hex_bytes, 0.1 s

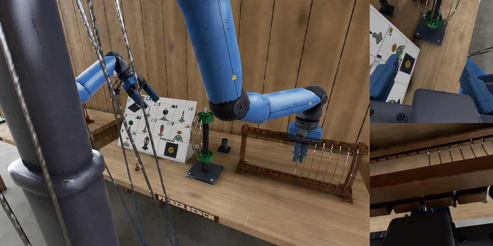R 393 410 615, 0 100 0, 89 0 -45, 9. L -151 252 813, 64 74 -21, -32 0 -95, 94. Base. Camera 1309, -1 40 92, 100 3 0

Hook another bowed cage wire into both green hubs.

800800800800800800FFF800800800800800800002800800800
